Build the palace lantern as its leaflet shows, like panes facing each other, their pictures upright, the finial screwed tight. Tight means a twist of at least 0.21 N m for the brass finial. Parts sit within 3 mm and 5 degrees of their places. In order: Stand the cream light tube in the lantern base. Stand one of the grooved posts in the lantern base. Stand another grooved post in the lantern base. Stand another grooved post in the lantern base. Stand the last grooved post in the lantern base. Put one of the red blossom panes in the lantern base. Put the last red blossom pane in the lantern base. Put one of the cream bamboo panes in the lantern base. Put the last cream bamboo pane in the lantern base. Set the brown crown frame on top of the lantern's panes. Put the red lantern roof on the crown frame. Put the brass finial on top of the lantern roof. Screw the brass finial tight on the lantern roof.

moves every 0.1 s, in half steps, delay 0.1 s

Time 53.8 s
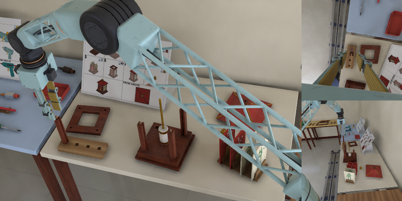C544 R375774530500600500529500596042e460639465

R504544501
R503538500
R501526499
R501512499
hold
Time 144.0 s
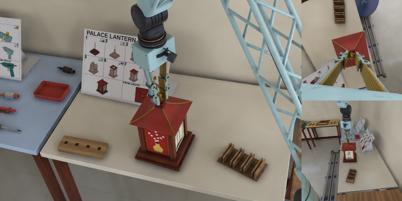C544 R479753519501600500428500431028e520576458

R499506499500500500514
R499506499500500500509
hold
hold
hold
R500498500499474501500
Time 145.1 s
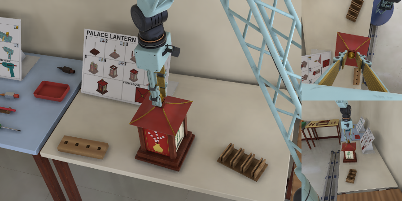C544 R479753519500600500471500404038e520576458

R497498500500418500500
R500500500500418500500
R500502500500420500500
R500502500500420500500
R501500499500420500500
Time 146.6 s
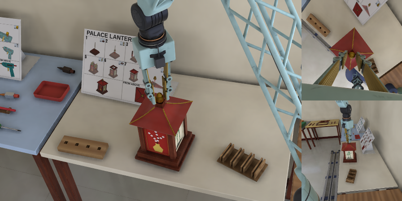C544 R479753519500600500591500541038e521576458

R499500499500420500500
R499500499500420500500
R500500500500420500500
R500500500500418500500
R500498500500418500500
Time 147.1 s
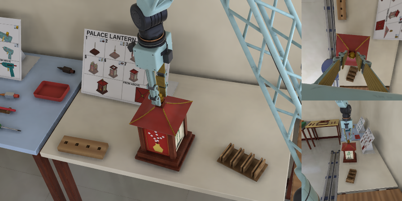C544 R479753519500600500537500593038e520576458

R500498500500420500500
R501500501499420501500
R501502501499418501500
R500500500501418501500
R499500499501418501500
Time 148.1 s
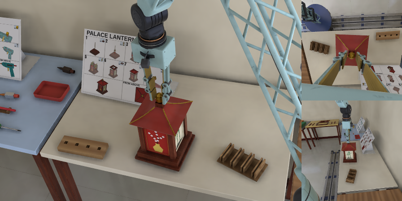C544 R479753519500600499409500541038e520576458

R500500500500418500500
R500500500500426500462
R500500500500456500500
hold
hold
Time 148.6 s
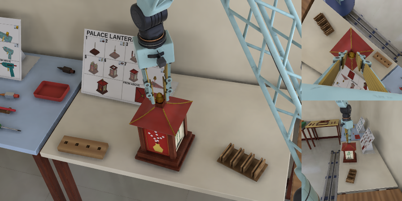C544 R479753519500600500403500478035e520576458

hold
hold
hold
hold
R499498501500534500500
R499498501500566500500
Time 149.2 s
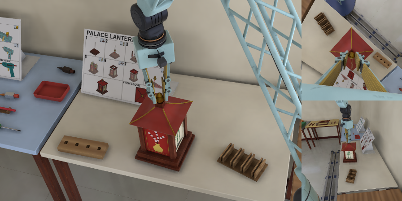C544 R479753519501600500403500478028e520576458

R499498501500580500500
R500498500500582500500
R500500500500582500500
R500500500500582500500
R500500500500582500500
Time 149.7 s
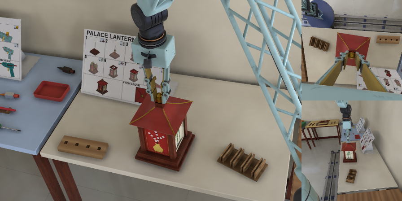C544 R479753519500600499411500545028e521576458

R500500500500582500500
R500500500500580500500
R500500500500580500500
R500500500500582500500
R500500500500582500500
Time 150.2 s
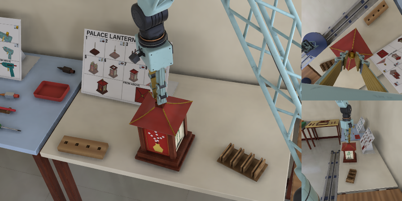C544 R479753519500600499467500594028e521576458

R500500500500582500500
R500500500499580499500
R500500500499580499500
R500500500500582500500
R499500499500582500500
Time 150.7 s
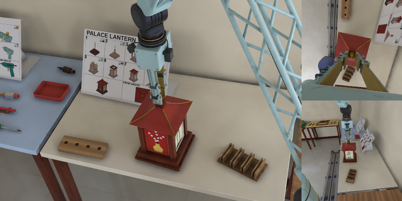C544 R479753519500600500541500591028e520576458

R499500499500582500500
R499500499500582500500
R500500500500580500500
R499502499500580500500
R499502499500582500500
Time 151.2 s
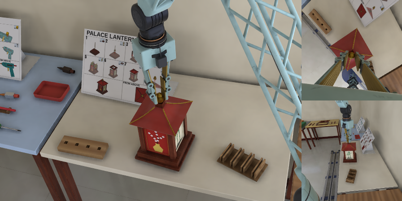C544 R479753519500600500593500538028e521576458

R499502499500582500500
R499502499499582499500
R499502499499580499500
R499500499500580500500
R499500499500582500500
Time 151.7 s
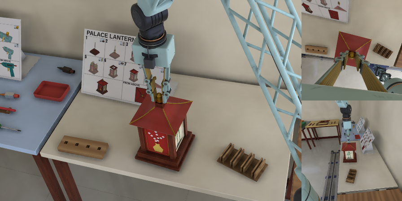C544 R479753519500600500593500463028e520576458

R499500499500582500500
R499500499499580501500
R497500500499580501500
R497500500500582500500
R497500500500582500500
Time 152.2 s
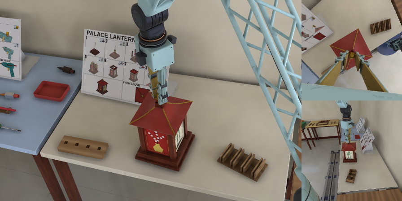C544 R479753519500600500542500409028e521576458

R497500500500580500500
R497500500499580501500
R497500500500582500500
R497500500500582500500
R497500500500582500500
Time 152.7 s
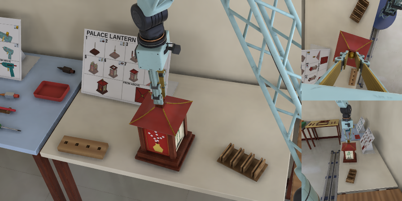C544 R479753519501600500468500405028e520576458

R499500501501568501500
R499500501501538501500
hold
hold
R497500500500498500515
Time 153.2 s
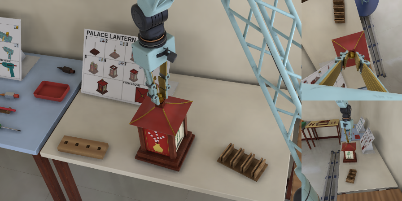C544 R479753519500600500428500431028e520576458

R499500501500498500510
hold
hold
hold
hold
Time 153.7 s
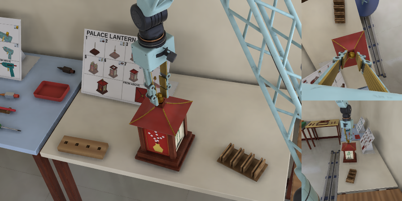C544 R479753519500600500428500430039e520576458

R500500500500498500500
R500500500500474500500
R499500499500440500500
R499500499499422501500
R500500500499418501500
R500500503500418500500
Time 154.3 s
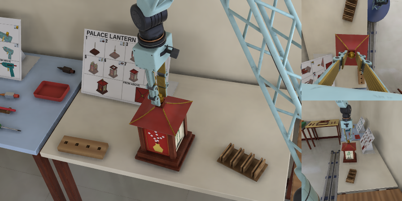C544 R479753519500600500458500409038e520576458

R499500501500418500500
R499500499500418500500
R501500499500420500500
R500500500500420500500
R500500500500418500500
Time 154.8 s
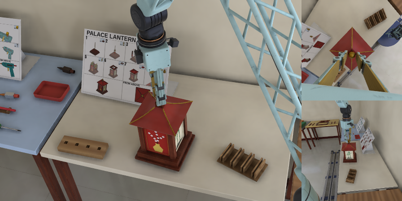C544 R479753519500600500532500405038e520576458

R500502500500418500500
R500500500500418500500
R500500500500418500500
R500498500499420501500
R500498500499420501500
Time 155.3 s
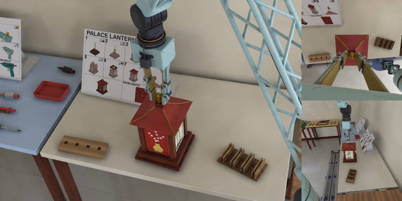C544 R479753519500600500589500455038e520576458

R501500501500420500500
R500500500500418500500
R500500500500418500500
R500500500500420500500
R500502500500420500500
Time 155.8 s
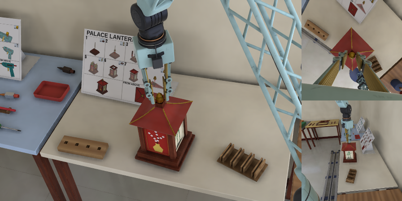C544 R479753519500600500596500529038e520576458

R500500500500418500500
R500500500500418500500
R500498500500418500500
R500500500500420500500
R500500500500420500500
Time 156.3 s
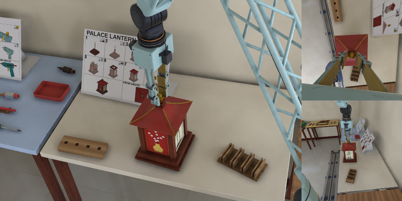C544 R479753519500600500549500587038e520576458

R500500500500418500500
R500500500499418501500
R500500500499420501500
R500500500500420500500
R500500500501418501500
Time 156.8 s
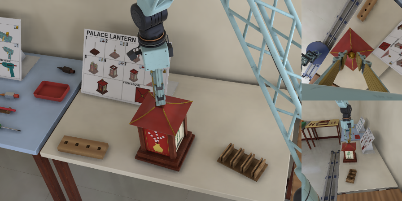C544 R479753519500600499476501597038e520576459

R500500500501418501500
R500500500500420500500
R499500499500420500500
R499500499500418500500
R500500500500418500500
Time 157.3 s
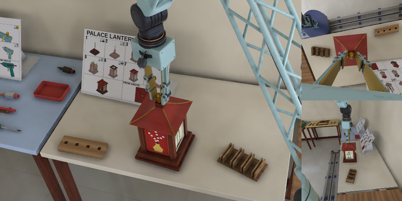C544 R479753519500600500415500553038e520576458

R500500500500418500500
R500500500500418500500
R500500500500428500462
R500500500500458500500
R500500500500486500500
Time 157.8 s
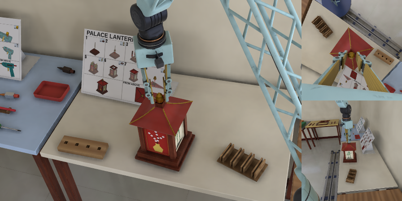C544 R479753519500600500402500482038e520576458

hold
hold
hold
hold
hold
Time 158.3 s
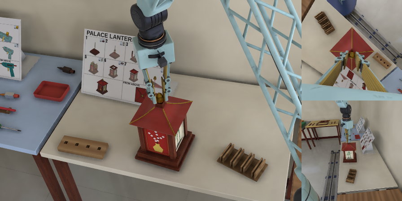C544 R479753519501600500403501475028e520576458

R499500499499534501500
R497500497500568500500
R497500497500582500500
R496500499500584500500
R497500500499584501500
